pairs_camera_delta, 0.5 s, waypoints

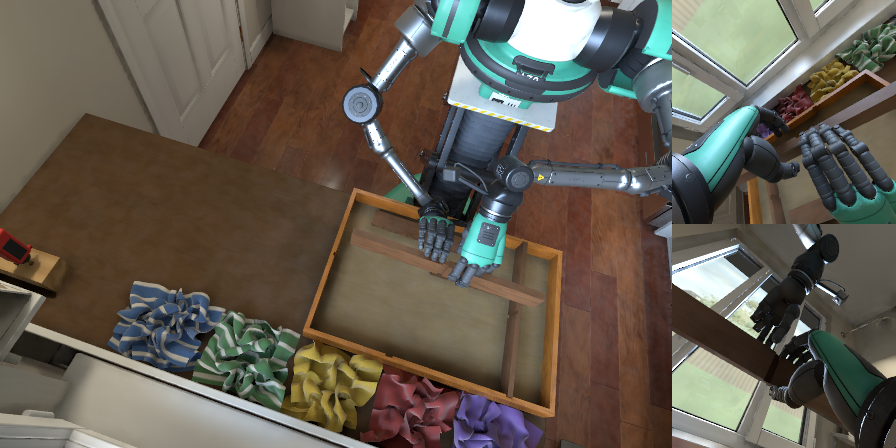R 219 81 890, -30 83 -47, 7 -47 -88, 44, tips 15 16 124, 21 75 125, 4 75 125, -13 75 121, -28 71 109. L 257 83 854, -7 47 88, 30 -83 47, 49, tips 15 -15 125, 24 -79 126, 7 -80 125, -10 -40 66, -22 -39 60. Base. Camera 1764, 7 -47 -88

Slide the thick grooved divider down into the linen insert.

R: position x=+0 y=+0 z=+0 rotation rx=-0.1 ry=+0.0 rz=+0.0 grip=-15 thumb thumb_x=+0 thumb_y=+33 thumb_z=-9 index index_x=+0 index_y=-17 index_z=-4 middle middle_x=+0 middle_y=-12 middle_z=-4 ring ring_x=+1 ring_y=-4 ring_z=-1 little little_x=+0 little_y=+0 little_z=+0 | L: position x=-2 y=+12 z=+22 grip=-1 thumb thumb_x=+0 thumb_y=+0 thumb_z=+0 index index_x=+0 index_y=+0 index_z=+0 middle middle_x=+0 middle_y=+0 middle_z=+0 ring ring_x=+0 ring_y=+0 ring_z=+1 little little_x=+0 little_y=+0 little_z=+0 | base forward=+0 left=+0 turn_left=+0.0
